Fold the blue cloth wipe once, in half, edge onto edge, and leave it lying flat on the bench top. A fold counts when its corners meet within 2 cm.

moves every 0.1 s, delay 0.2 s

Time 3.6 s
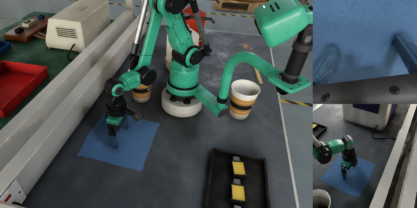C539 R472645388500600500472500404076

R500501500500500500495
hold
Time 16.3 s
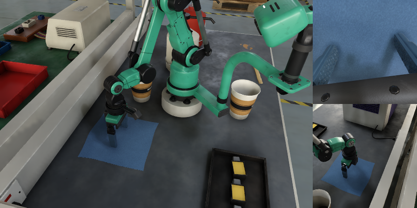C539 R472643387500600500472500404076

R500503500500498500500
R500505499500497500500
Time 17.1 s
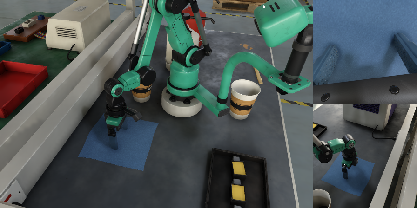C539 R472645387500600500476500403076

hold
hold
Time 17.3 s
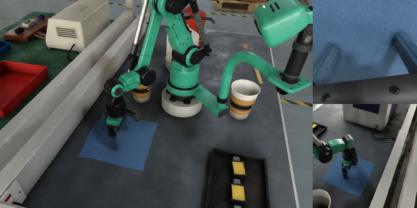C539 R472645387500600500476500403076

hold
hold
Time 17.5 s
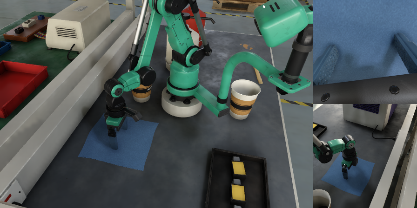C539 R472645387500600500476500403076

R500501500
hold
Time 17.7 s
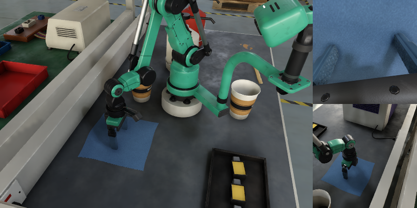C539 R472645387500600500476500403076

hold
hold
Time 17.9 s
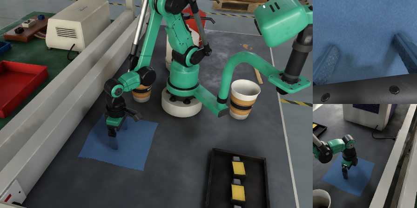C539 R472646387500600500476500403076

hold
hold
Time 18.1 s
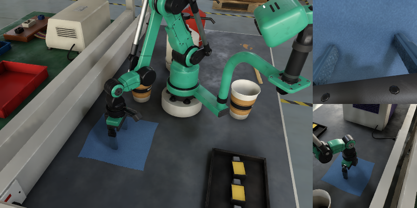C539 R472646387500600500476500403076

R500502500
hold
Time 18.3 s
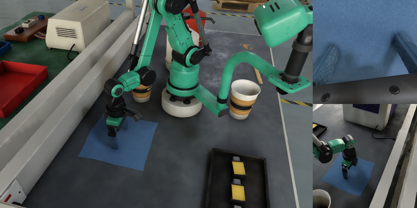C539 R472646387500600500476500403076

hold
hold
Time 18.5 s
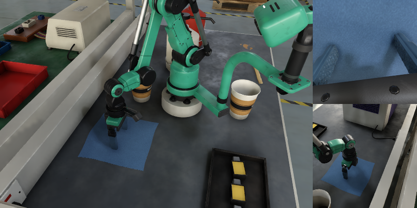C539 R472645387500600500476500403076

R500500500
R500500500
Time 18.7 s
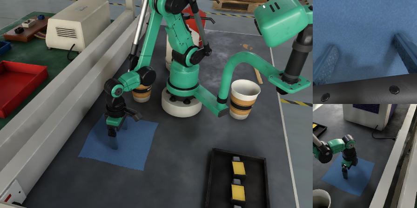C539 R472646387500600500476500403076

hold
hold
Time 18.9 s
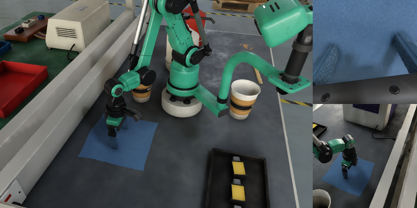C539 R472645387500600500476500403076

hold
hold
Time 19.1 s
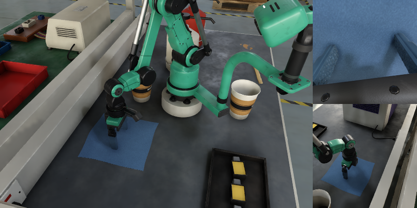C539 R472645387500600500476500403076

R499494498
R498489493500500500460
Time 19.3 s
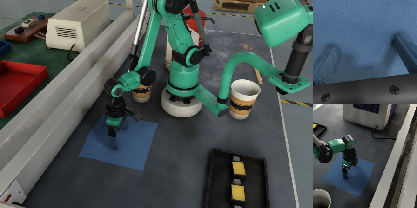C539 R472645387500600500476500403076

R495487480500500500460
R492489467500500500460
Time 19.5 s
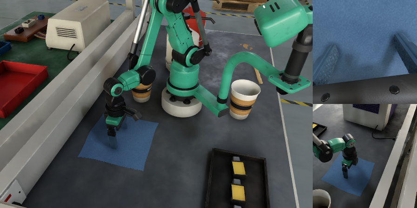C539 R472643386500600500475500403076

R491495463
R492502464
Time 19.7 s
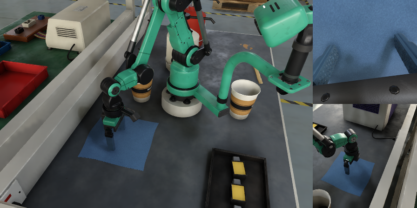C539 R470641379500600501475501403076

R494508475
R496510486
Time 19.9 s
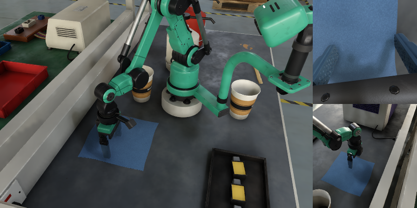C539 R468641371500600501476501403076

R499509495499500500460
R500508499500500500460
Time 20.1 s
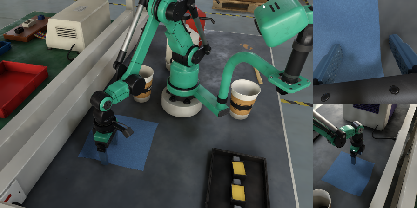C539 R467643368500600500475500403042

R500506500500500500464
R500504499
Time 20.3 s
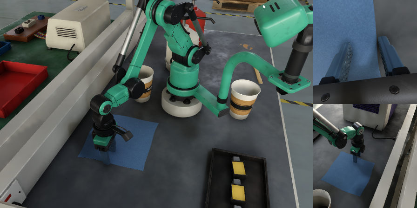C539 R467645368500600500475500403035

R499502495
R497502490
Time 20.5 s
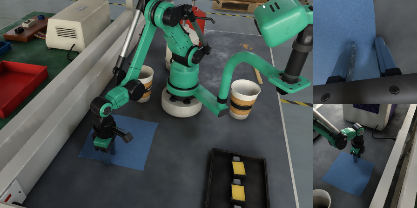C539 R467645368500600500475500403004

R495502482
R494502475
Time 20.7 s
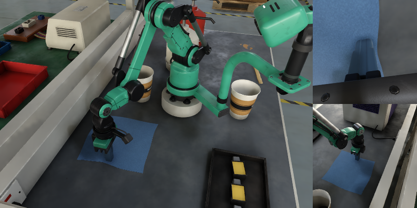C539 R466645365500600500475500403000

R493502470
R492502467
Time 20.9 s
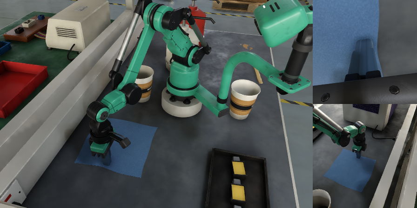C539 R465645361500600500475500403000

R493502470
R494502475
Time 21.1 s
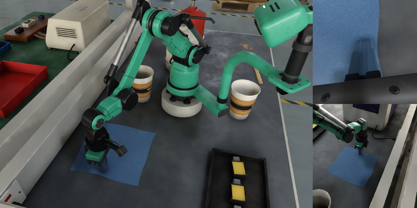C539 R463645352500600500475500403000

R496502483
R498501491
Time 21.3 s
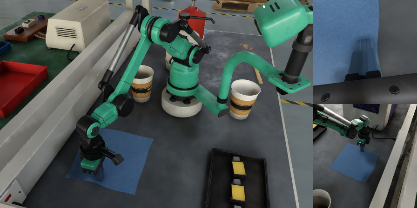C539 R462645347500600500475500403000

R499496496
R500488500500500500540
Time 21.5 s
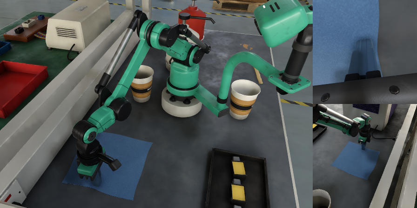C539 R462645346500600500475500403000

R502480509500500500540
R504475519500500500540
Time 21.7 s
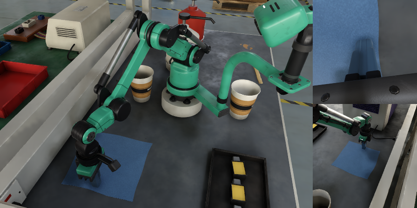C539 R462643346500600500476500403000

R507478529500500500540
R509483536500500500540
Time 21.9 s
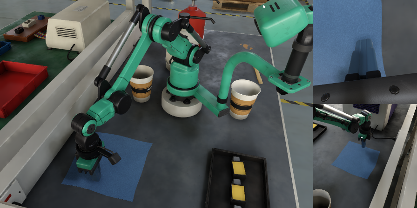C539 R463637351500600500475500403017

R509490535500500500540
R507496529500500500530
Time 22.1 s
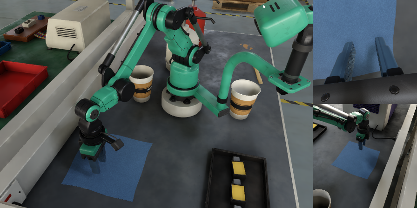C539 R464634357500600500475500403046

R504499516
R501500505
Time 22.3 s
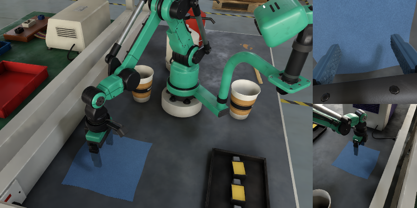C539 R466633364500600500475500403076

hold
hold
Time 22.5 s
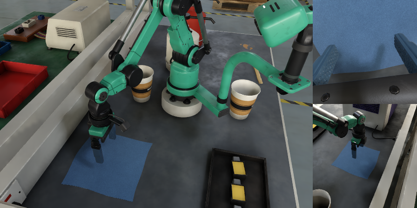C539 R466633365500600500475500403076

R500500500
hold
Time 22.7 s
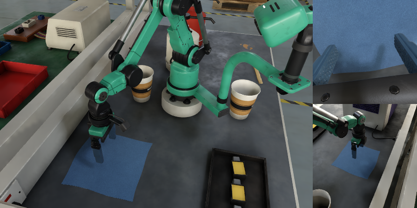C539 R466633365500600500475500403076

R500502500
R501512500500501500500
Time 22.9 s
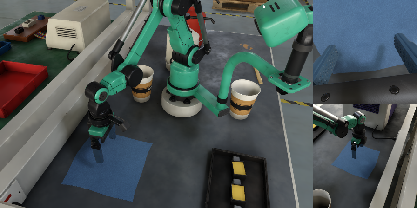C539 R466633365500600500475500403076

R503524499
R503526499500501500500
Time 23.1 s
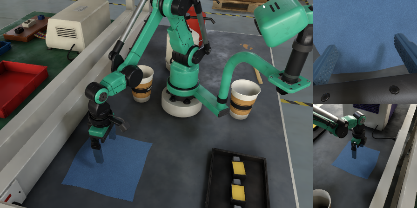C539 R467635365500600500475500403076

R501522500
R500516500
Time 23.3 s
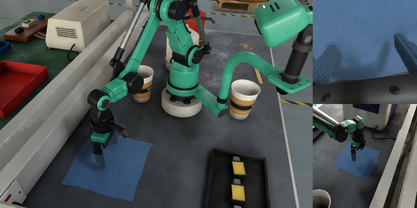C539 R467641365500600500474500403076

R500510500
R500505500
